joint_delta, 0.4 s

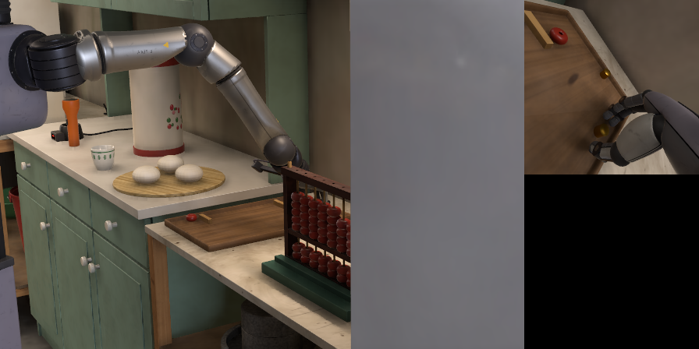R joints 100 26 -18 69 -66 20 62, 540 -433 24, 0 0 -100, 96 -26 0, 33, tips 12 17 104, 20 62 106, 5 62 105, -8 34 56. Torso joints 827. Base. Camera -1053 -1510 628, 77 59 -25, 60 -80 -3

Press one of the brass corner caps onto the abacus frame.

R493502504491493498507501t500500500i500499499m500500499r500500500 B500500500
